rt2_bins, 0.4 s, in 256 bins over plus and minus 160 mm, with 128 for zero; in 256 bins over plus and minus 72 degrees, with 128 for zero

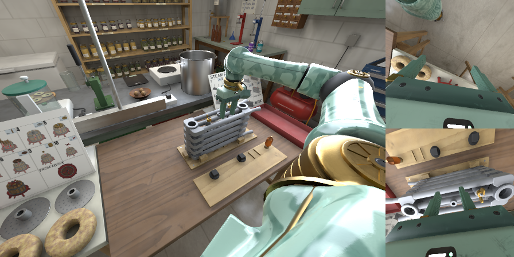R 393 -539 220, 1 0 -100, 27 96 0, 44. L 298 399 289, -1 -1 -100, -1 100 -1, 110. Base. Head -46 40. Camera 137 -61 580, 53 -55 -65, -72 -69 0

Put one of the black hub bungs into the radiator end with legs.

0 102 181 116 128 128 198 154 128 128 128 128 128 128 0 128 128 128 128 128
